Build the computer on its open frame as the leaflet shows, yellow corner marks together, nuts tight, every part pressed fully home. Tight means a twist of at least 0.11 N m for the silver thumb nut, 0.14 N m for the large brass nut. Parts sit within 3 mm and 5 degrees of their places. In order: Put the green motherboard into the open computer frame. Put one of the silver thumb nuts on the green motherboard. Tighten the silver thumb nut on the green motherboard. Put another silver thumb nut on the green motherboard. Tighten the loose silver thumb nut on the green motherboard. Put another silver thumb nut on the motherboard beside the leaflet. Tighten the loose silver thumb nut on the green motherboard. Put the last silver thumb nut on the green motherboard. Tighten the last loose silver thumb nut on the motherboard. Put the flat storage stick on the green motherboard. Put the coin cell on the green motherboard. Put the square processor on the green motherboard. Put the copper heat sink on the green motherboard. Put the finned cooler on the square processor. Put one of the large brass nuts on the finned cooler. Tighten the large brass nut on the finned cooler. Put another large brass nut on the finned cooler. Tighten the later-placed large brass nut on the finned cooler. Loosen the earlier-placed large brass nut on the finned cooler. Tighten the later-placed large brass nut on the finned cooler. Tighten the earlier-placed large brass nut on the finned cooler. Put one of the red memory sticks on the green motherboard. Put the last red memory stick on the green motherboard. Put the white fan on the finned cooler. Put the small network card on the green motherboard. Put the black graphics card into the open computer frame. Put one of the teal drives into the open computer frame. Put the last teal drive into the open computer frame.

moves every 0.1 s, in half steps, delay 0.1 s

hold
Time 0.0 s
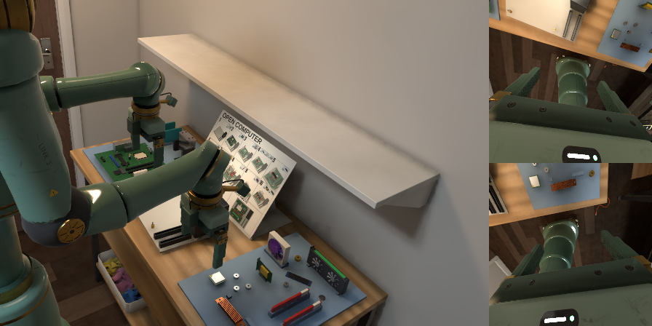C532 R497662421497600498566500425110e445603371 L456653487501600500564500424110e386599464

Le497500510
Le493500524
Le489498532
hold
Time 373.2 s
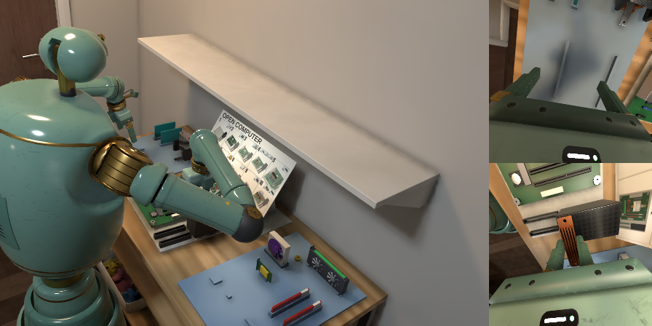C532 R489705518502600496582501558024e521669454 L411713620521597516564499423110e326666602

R440512560
R438518559502500499500
R437516557e469520579
R437516557
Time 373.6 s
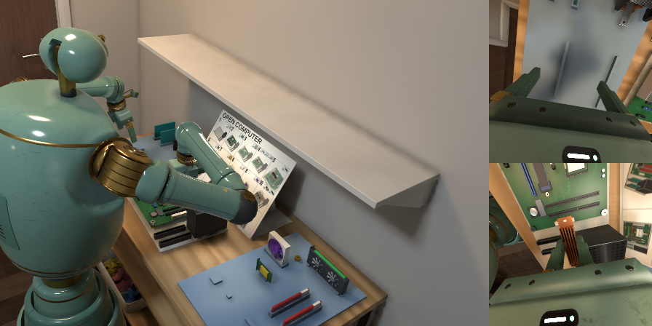C532 R476708532502600496582500557024e518672474 L411713620521597516564499423110e326666602

R439518559
R440518560e455520570
R439516559
R439516557
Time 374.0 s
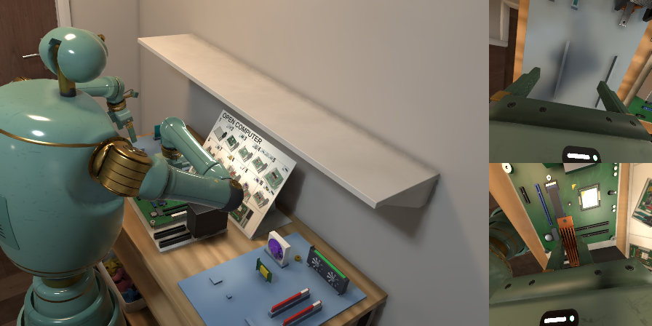C532 R463712545502600496582500557024e509676490 L411713621521597516564499423110e326666602

R442518555e446522554
R457532543
R474546527
R488552513
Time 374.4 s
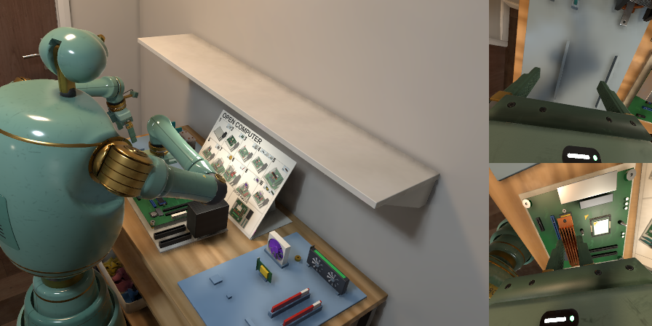C532 R452718555502600496582500557024e497680502 L411713621521597516564499423110e326666602

R496548501e475544480
R501528497
hold
hold
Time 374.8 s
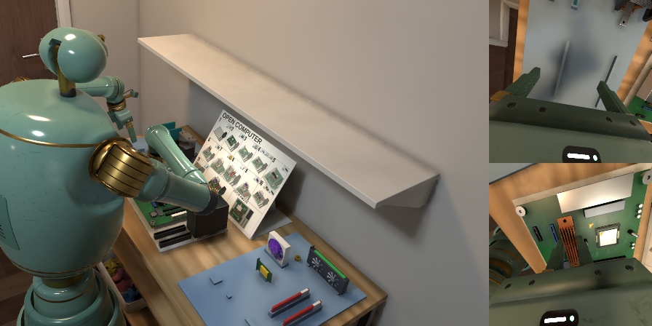C532 R451726556502600497582500557024e492688500 L411713620521596516564499423110e326666602

R499500498
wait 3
R502502499
R502504499
R501506497
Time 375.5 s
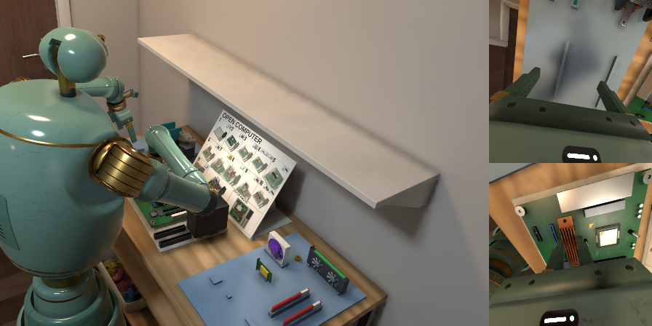C532 R451726556502600497582500557024e492689499 L411713620521597516564499423110e326666602

R499506498
R499504498
R499504498
R499502498
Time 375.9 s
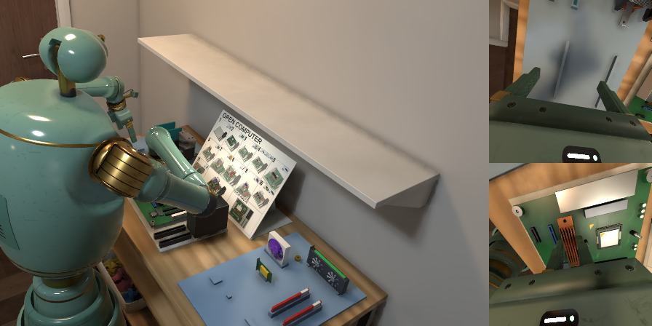C532 R451728556502600497582500557024e491690499 L411713620521597516564499423110e326666602

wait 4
R499498498
hold
hold
R499500498500498500500
hold
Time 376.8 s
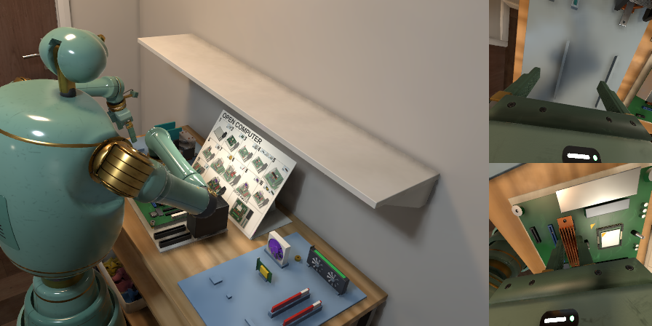C532 R451728556502600497582500557024e491690498 L411713620521597516564499423110e326666602

hold
hold
R500502500
R499502498
R499502498
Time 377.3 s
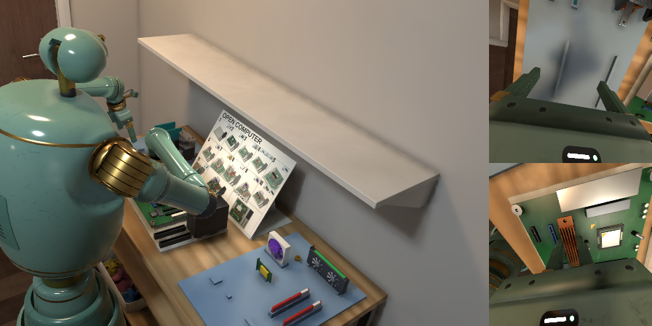C532 R451729556502600497582500558024e491690498 L411713620521596516564499423110e326666602

R499502498
R500502500
hold
hold
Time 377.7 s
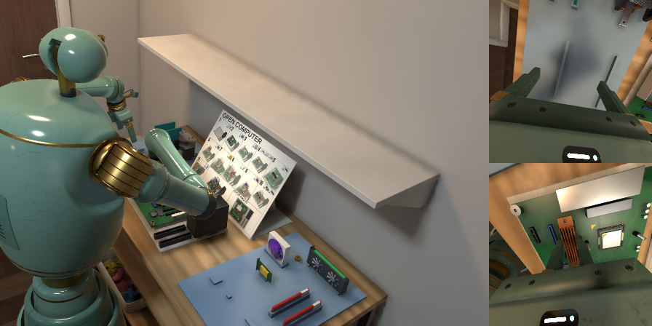C532 R451729556502600497582500558024e491691498 L411713620521597516564499423110e326666602

hold
R499500498
R499502498
hold
hold
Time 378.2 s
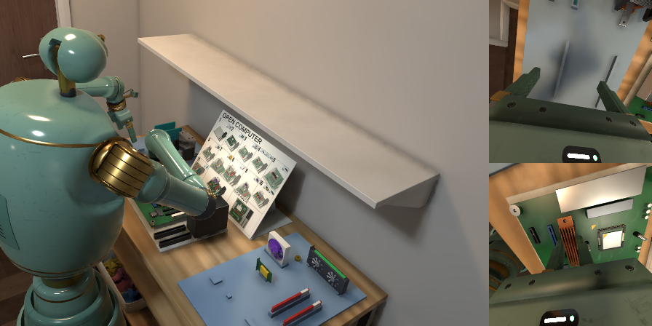C532 R451730555502600497582500558024e491691498 L411713620521596516564499423110e326666602

hold
R499502498
R499504498
R499504498
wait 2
R499504498
R499506498
hold
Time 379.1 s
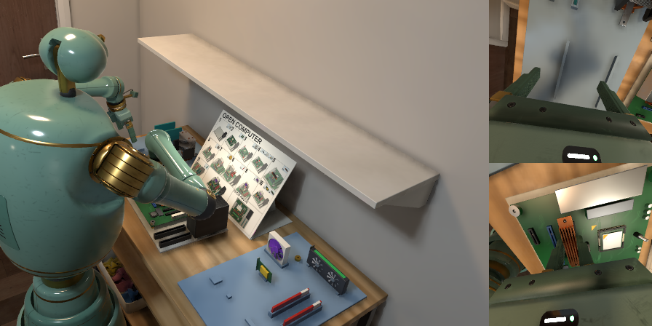C532 R451730556502600497582500558024e491691498 L411713620521596516564499423110e326666602

R497508499
hold
hold
hold
R497510497
hold
R497512497
R497514497
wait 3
R497512497
R497508497
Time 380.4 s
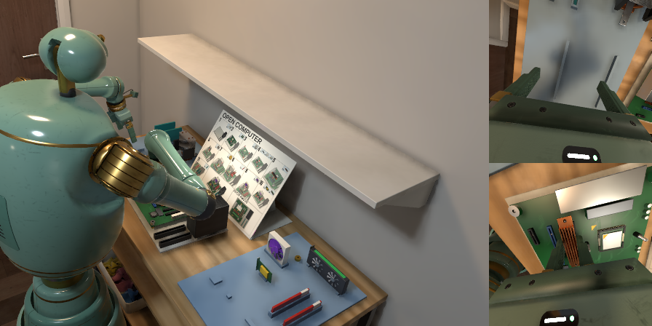C532 R451730556502600497582500558024e491691498 L411713620521596516564499423110e326666602

R497504499
R499502498
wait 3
R497502499498500501514
R497502499498500501505
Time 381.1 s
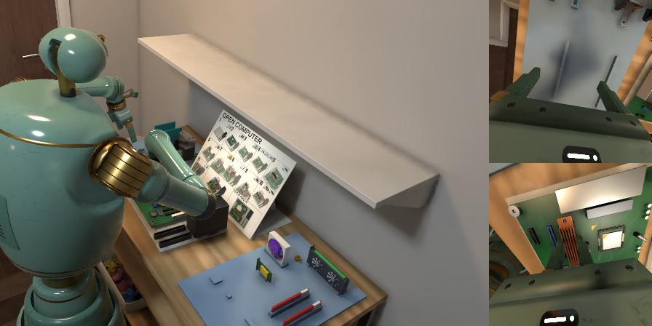C532 R451730556502600497582500558024e491691498 L411713620521596516564499423110e326666602

hold
hold
hold
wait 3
R499486498e501498502
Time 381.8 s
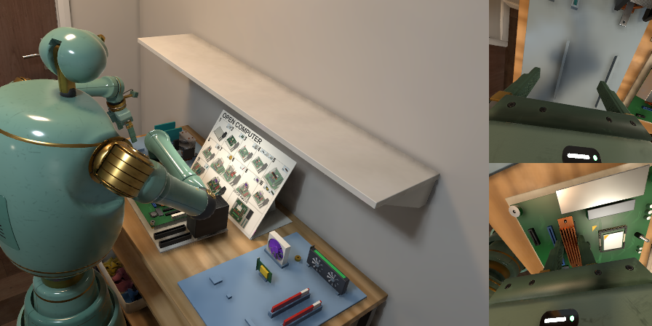C532 R450731556502600497582500558029e491691498 L411713620521596516564499423110e326666602

R499472498
R500464500
R502460499
R500458500
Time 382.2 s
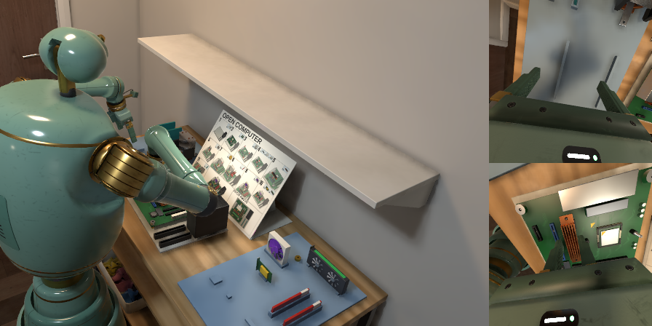C532 R450726556502600497582500558029e492688500 L411713620521596516564499423110e326666602

R500462500
R499478498
R499492498
hold
